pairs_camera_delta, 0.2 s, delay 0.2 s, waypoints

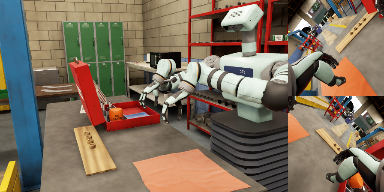R 29 46 1082, 3 97 22, -93 11 -36, 39, tips 13 14 104, 18 65 105, 3 65 105. L 111 89 884, 3 97 23, 93 -11 36, 38, tips 13 -14 105, 18 -65 105, 3 -64 105. Base. Camera 448, -3 -97 -22

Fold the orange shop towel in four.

R: position x=+0 y=+0 z=-1 rotation rx=-0.1 ry=-0.2 rz=+0.0 grip=+1 thumb thumb_x=+0 thumb_y=+1 thumb_z=+0 index index_x=+0 index_y=+1 index_z=+0 middle middle_x=+0 middle_y=+0 middle_z=+0 | L: position x=+0 y=+0 z=+0 rotation rx=-0.1 ry=+0.2 rz=+0.0 grip=+1 thumb thumb_x=+0 thumb_y=+0 thumb_z=+0 index index_x=+0 index_y=+1 index_z=+0 middle middle_x=+0 middle_y=+0 middle_z=+0 | base forward=-1 left=+116 turn_left=+0.1
